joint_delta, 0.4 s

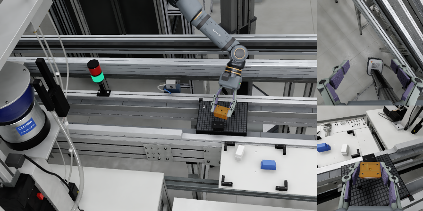R joints -33 100 106 31 -63 -66, 463 -606 85, 34 -68 -65, -90 -45 0, 53. L joints 32 113 122 120 -86 -141, 389 338 396, 34 -8 -94, 14 -98 13, 106. Torso joints 934. Camera 1218 -1228 1261, -60 29 -75, 57 81 -15

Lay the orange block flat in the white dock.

R564421510469455424492 L498501500499502500500
